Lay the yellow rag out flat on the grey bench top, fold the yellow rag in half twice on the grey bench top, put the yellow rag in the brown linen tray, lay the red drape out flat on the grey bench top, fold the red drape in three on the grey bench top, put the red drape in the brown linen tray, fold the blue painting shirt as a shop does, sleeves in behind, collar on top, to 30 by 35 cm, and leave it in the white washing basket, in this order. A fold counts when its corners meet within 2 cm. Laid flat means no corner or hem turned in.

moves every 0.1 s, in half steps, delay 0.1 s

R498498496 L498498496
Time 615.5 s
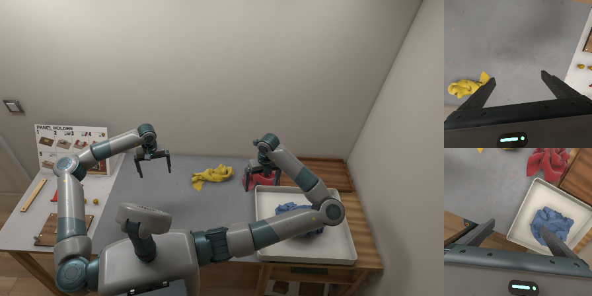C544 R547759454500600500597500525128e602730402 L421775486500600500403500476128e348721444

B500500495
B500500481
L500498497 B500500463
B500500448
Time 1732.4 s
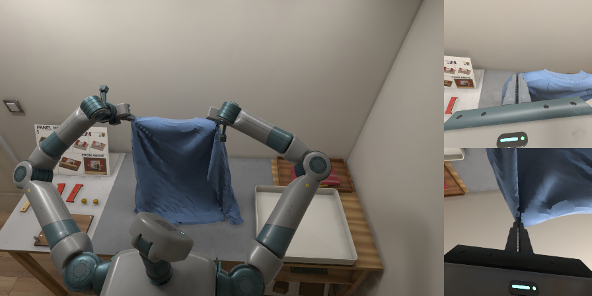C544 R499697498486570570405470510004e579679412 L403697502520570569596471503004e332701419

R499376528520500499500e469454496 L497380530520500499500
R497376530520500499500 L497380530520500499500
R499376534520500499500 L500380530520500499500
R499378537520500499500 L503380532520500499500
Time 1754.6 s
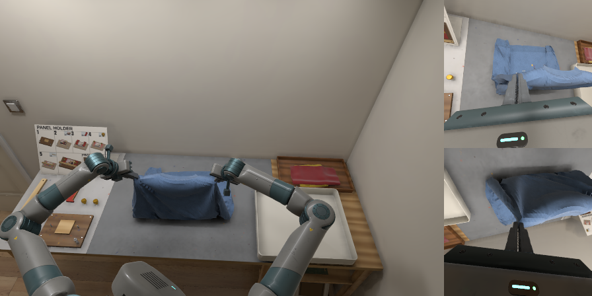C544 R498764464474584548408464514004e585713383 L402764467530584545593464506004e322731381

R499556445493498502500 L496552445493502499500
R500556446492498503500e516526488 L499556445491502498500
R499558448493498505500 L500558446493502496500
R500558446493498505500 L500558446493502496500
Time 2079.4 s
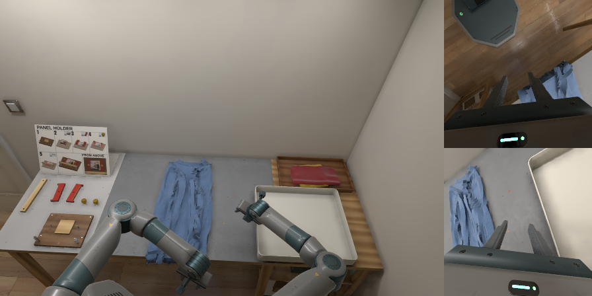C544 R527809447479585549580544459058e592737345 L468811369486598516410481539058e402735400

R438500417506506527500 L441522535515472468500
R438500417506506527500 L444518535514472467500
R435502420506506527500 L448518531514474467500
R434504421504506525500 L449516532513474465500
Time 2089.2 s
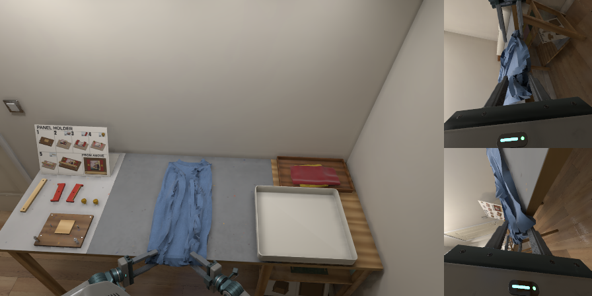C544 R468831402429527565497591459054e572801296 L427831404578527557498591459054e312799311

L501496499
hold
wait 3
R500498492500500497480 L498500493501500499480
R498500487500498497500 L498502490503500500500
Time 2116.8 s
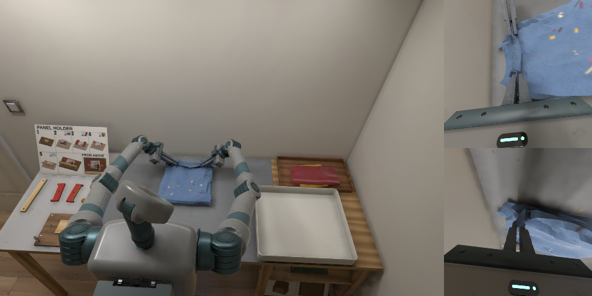C544 R476824546436575517495518402008e532766450 L434825548565575510495518402006e367765459

R501506501 L500508500
R501502499
hold
hold
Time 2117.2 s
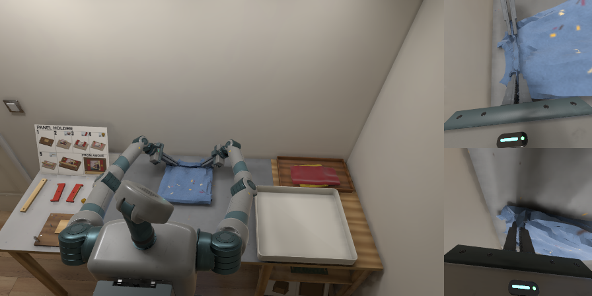C544 R476827547436575516496517402008e528764451 L434827549565575510496517402006e370765459

L500498497
hold
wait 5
R502496504500500500522 L500494506500502500524
R502492510 L498492511
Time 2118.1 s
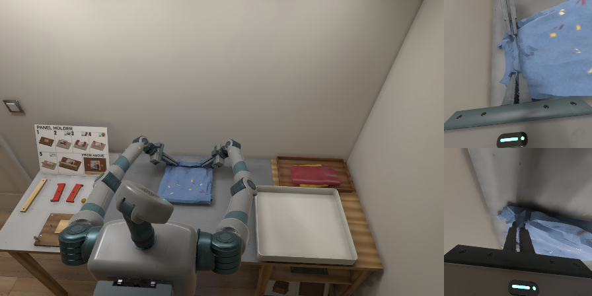C544 R476827547436575516496517402016e528764451 L434827549565575510495517402023e370764460

R501492511 L501492511
L499494504
hold
hold
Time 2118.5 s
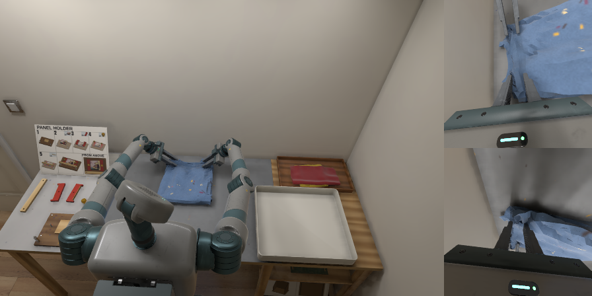C544 R476826549436575516496517402030e525761454 L434827551565575509495517402030e374761461

hold
L500496494
hold
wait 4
R498494490 L498494490
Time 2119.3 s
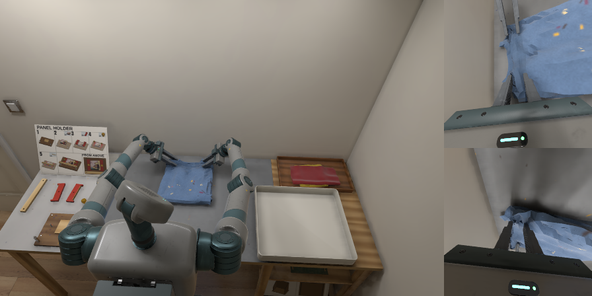C544 R476826549436575516496517402030e525761454 L434826551565575510495517402030e374761461

hold
hold
R500496492
hold
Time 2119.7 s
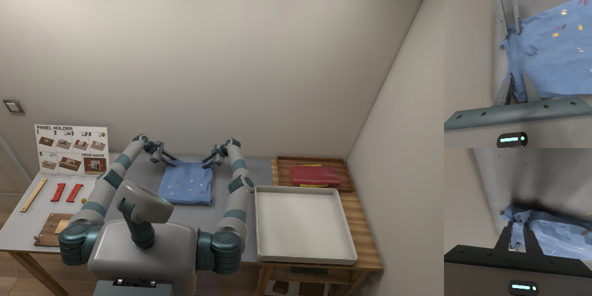C544 R476826549436575516496517402030e526762453 L434826551565575510495517402030e373762461

hold
R500496494
hold
R501494496 L498494496
R507488498 L497488497
R513482501501500499500 L493480499503498500500
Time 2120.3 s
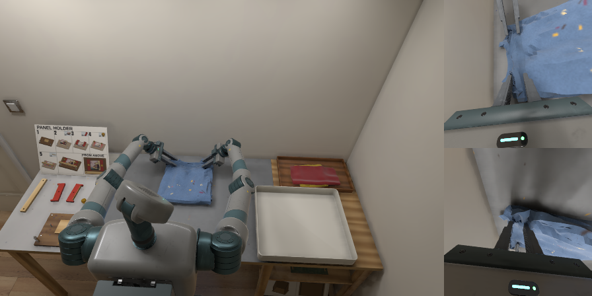C544 R476826548436575516496517402030e526762453 L434826551565575510495517402030e373762461

R519472503503500500500 L487472502
R523464502504500498500 L482466499504498501500
R522458496507500498500 L479462497504498501500
R521456492506502497500 L478458491506498503500
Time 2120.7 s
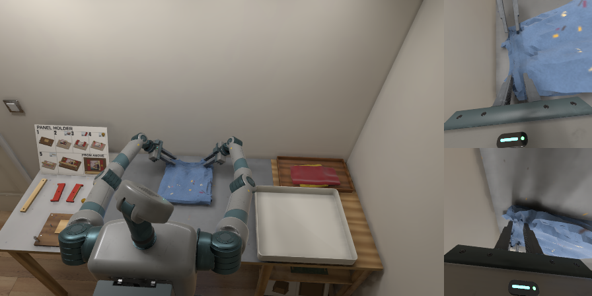C544 R479823550436575517496518402030e528760453 L432823551565575511496518402030e370762461

R521458486507502495500 L480458487507498504500
R517458481505502494500 L481458483506498505500
R514462475505502491500 L482460475505498507500
R513466474504502493500 L485464475505498507500
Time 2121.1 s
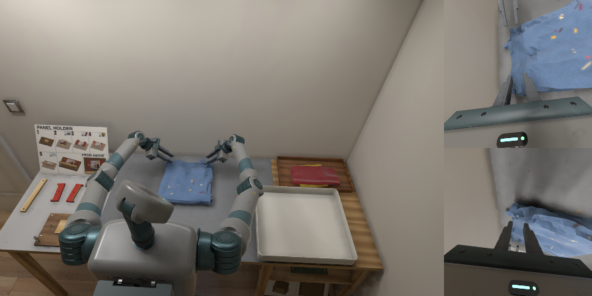C544 R482816548439576520495522403030e537762450 L429816550563576515496522402030e361762458

R509472478503500494500e521506489 L489472479505500507500
R503480484503500497500 L492480485
R502488491
hold
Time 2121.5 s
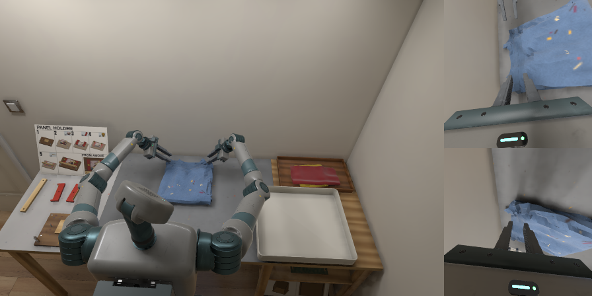C544 R484811545442578522495524403030e543764447 L427812547560579517496524403030e354762456

hold
R498496496
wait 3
L500498500
R500498500
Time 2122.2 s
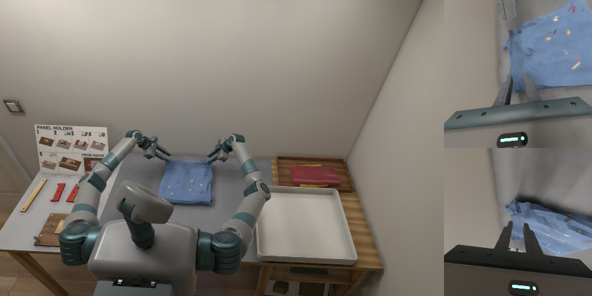C544 R484811545442578522495524403030e544764447 L426811547560579517496524403030e354762456

hold
R500498500 L501498499
hold
hold
hold
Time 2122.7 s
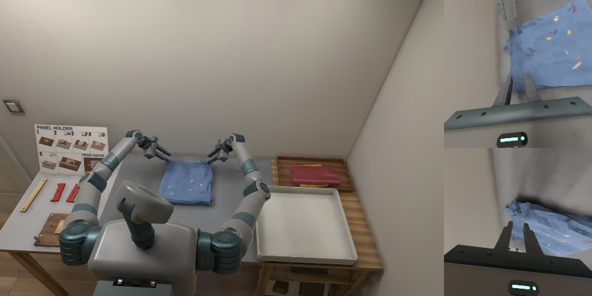C544 R484811545442578522495524403030e543763447 L427811547560578517496524403030e354762457

R498498485501500499534 L499496483503500500534
R497500468506500497500 L498496466506498503500
R494502441510500495500 L501498439510498504500e449536461
R492500417514502494500 L503498416513498504500
R487500402515502495500 L507498401516500503500
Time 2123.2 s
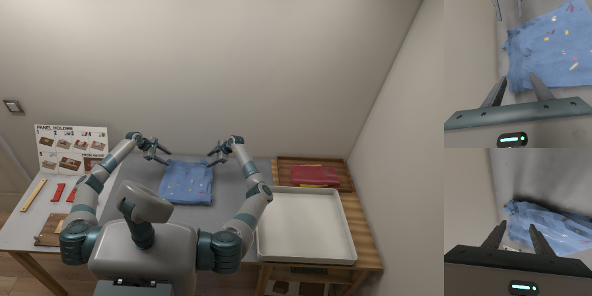C544 R483812540444579525496528404064e551768441 L427811542558579520496527404064e346767451

R484502393515502495500 L505498394517500502500
R481504393515500495500 L506502392517500502500
R478506393517500494500 L505506394517500502500
R478506393517500494500 L508506393517500502500
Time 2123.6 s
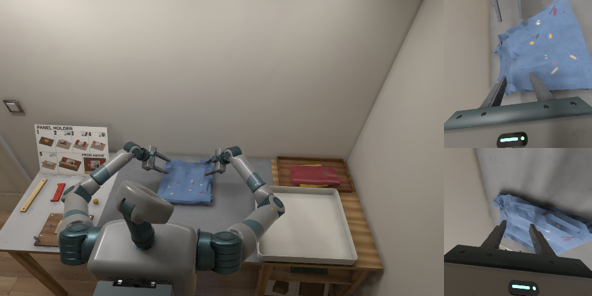C544 R481812523447578533496537407064e562775429 L427812525556578529496537407064e333773441

R479506392517502494500e541538432 L509506395517500502500
R481508390517502496500 L512506395517498502500
R483510390518502495500 L512506395517498502500
R482512392518502495500 L513508396517498502500
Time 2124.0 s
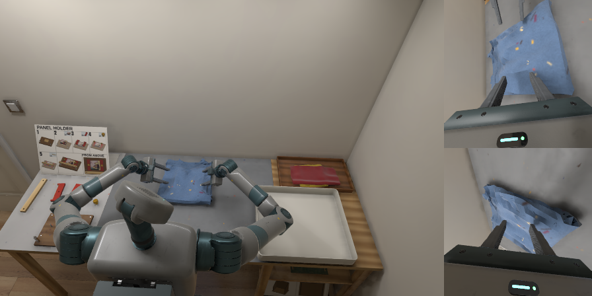C544 R478813508451577541496545411064e568779420 L428813511555575536496545411064e327776433

R478512393518502495500 L515510397519498503500
R478512393518502495500 L515512397519498503500
R480510398518502495500 L514510399519498503500
R485508416515502495500 L509508416514500502500
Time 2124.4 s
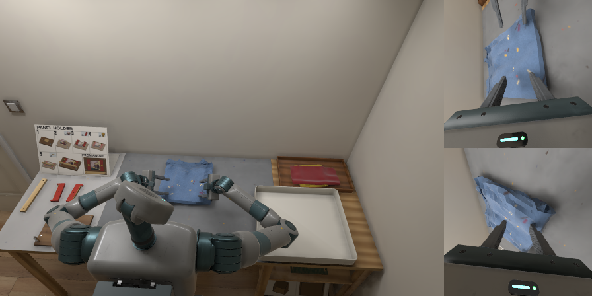C544 R474816489454573550496555417064e572787406 L431815492553572545497555417064e321784421

R487506440 L504508439511500502500
R493504466 L501506466
R495502485503500500500 L501504484503500500500
hold
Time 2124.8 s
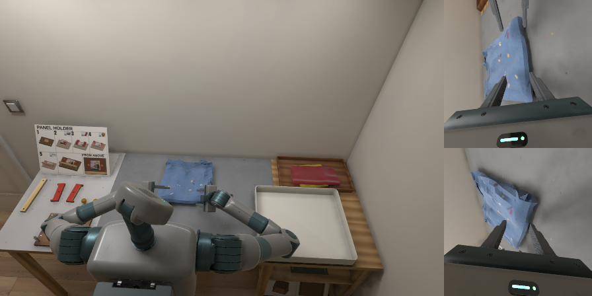C544 R472817480456571555497560420064e572790401 L431816483552569550496560420064e320787416

hold
hold
hold
R499498499496500499503 L500498497496500502503
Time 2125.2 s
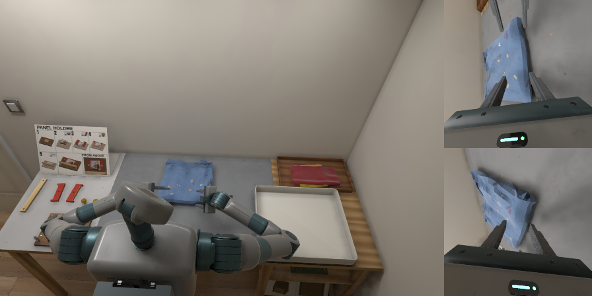C544 R472817479456571555497560420064e572791400 L431816482552569550497560420064e320787415

R499498499493502496500 L501500499492498503500
R497498500486502495495 L500500500486498506495
R499500501480504492500 L501502501482496508500
R499500501476504491500 L501502501478496510500
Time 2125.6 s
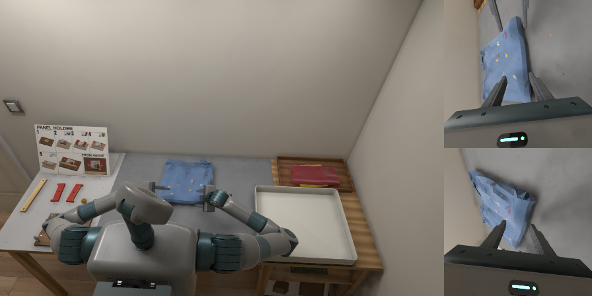C544 R472817480458575551497555417062e571790404 L431817483550574546496555417062e322786419

R499502501474506490500 L503502500476496508500
R499502501475506488500 L501502501475496510500
R499502501475506488500 L501504501476496511500
R497504503475506488500 L501506501476496511500
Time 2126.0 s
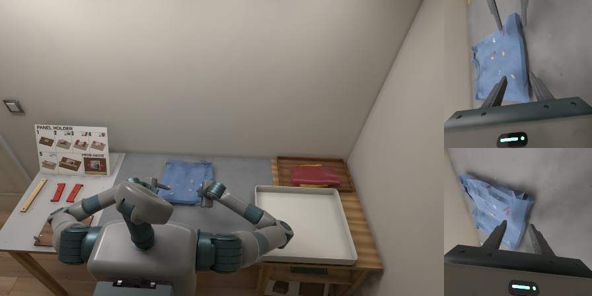C544 R472818480463583542497544410062e567788411 L432817483545581538496545411062e325785424

R499508504475506488500 L500510503476496511500
R497510503475506488500 L500514503476496511500
R497514503475506488500 L500518503476496511500
R497518503481504491500 L500522503481496509500
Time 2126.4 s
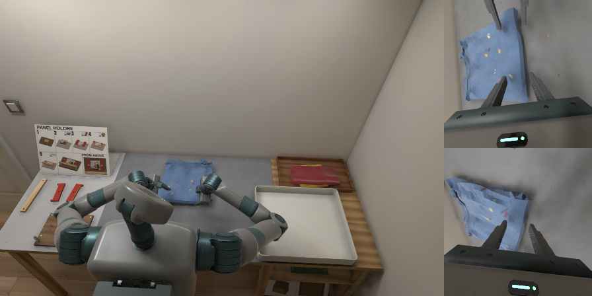C544 R471820481471591530496530405062e560786420 L432820484539588526495530405062e331782432

R499524504487504494500 L502526504488496508500
R499528504493502496500 L500528503493498505500
R500528503 L501530501
R500530503 L501532501
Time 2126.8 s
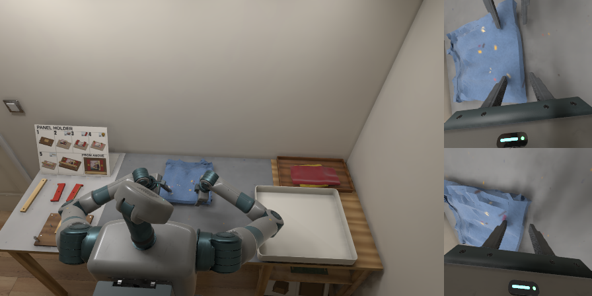C544 R471824482473593525495524403062e558786423 L432824485535591522496525403062e334782434

R501530501 L501532501
R501524501 L501526501
R501516499 L500518500
R501508499
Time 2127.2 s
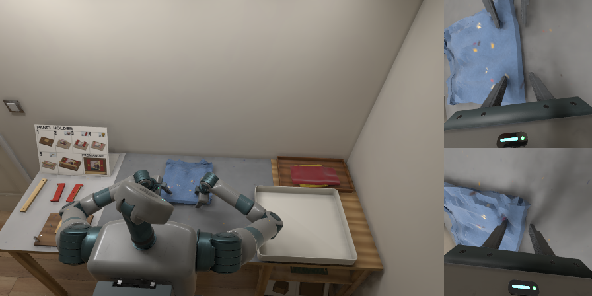C544 R471828483474593525495524403062e557787421 L432829485535591521496524403062e335784432

hold
hold
L500500500
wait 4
R501506501500500500503 L500502503500500500503
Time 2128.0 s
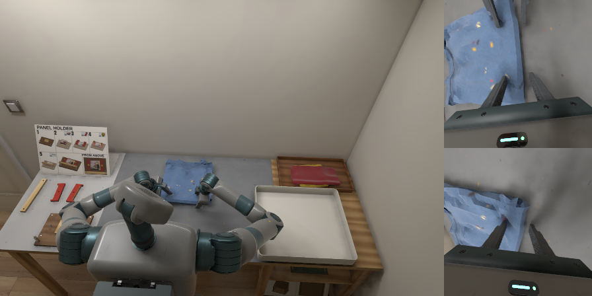C544 R471829483474593525495524403062e558788421 L432830485535591522496524403062e335785432

R504512504 L500504506500500500503
R504512504499500499495 L499506504500500500495
hold
R500502500 L500502500
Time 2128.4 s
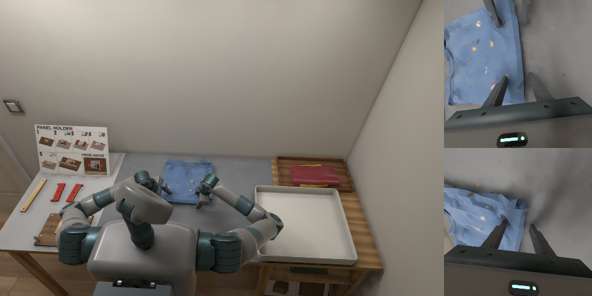C544 R472830483474593525496524403060e557788421 L432830486535591522496525403060e335785432

hold
hold
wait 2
R499504504499500501488 L500502503497500500488
R499506507 L502504507
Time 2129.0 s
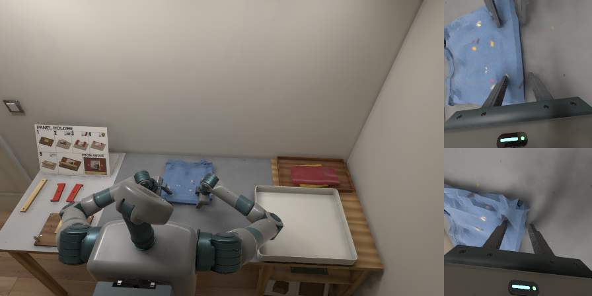C544 R472830484474593525496524403048e557788421 L432831486535591522496525403050e335785432

R499506507
hold
L500504500
R500504500500500500500
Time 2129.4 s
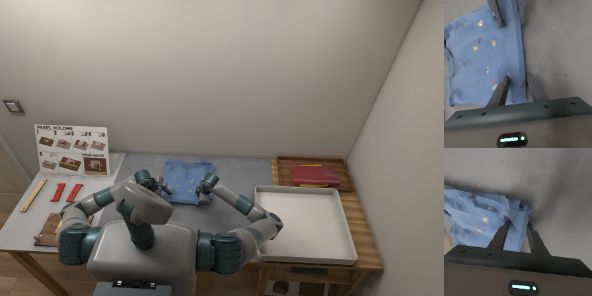C544 R472831484473593524496524403048e557788421 L432831487535591521496524403048e336785433

hold
hold
hold
R500504500499500501487 L500504500499500501487
R500506503 L497506503
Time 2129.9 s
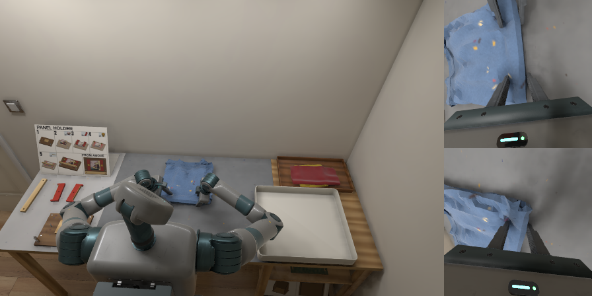C544 R472831485473593525496525403036e557788421 L432831487535591521496524403041e336785433

R500510503497500500500 L497506506
R500510503 L497508503
L497508503500500500500
R500510500
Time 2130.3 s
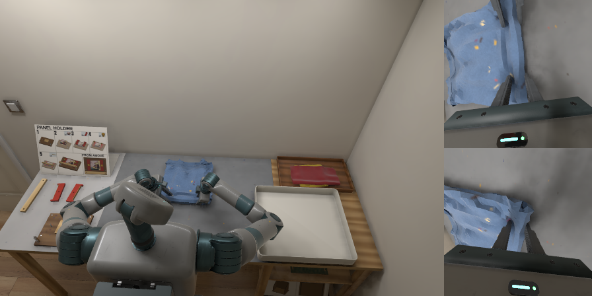C544 R472831485473593525496525403035e557788421 L432831488535591521496524403035e336784433

L497508500
hold
hold
R501514499499500499490 L496512499497500503490
R500518497 L496514499
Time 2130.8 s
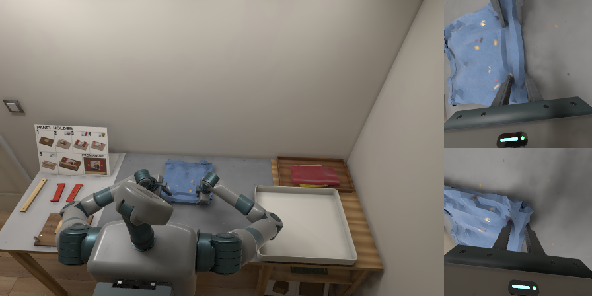C544 R472831485473593525496525403035e557788421 L432831488536591522496525403035e335784433

R501520496497500497496 L496514499
L496514499
hold
hold
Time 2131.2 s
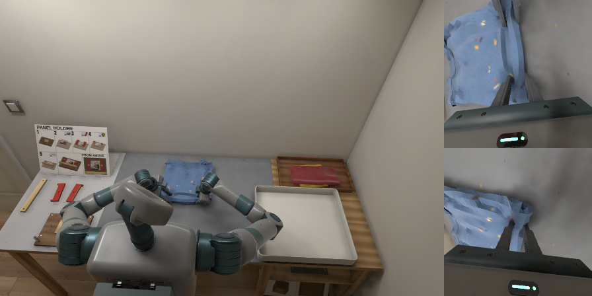C544 R472831486473593526496526403027e557788421 L432831488535591522495525403035e336784433

hold
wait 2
L496514496496498502497
R500520494494502500490 L497516494496498502490
R500522492492502500500 L497520492493498502500
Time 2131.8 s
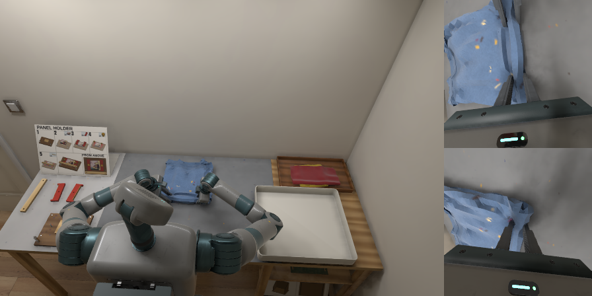C544 R472831486474593526496526403027e557788421 L432831489535591522496525403022e335784433

R499526489492502500492 L498522490493498502492
hold
hold
hold
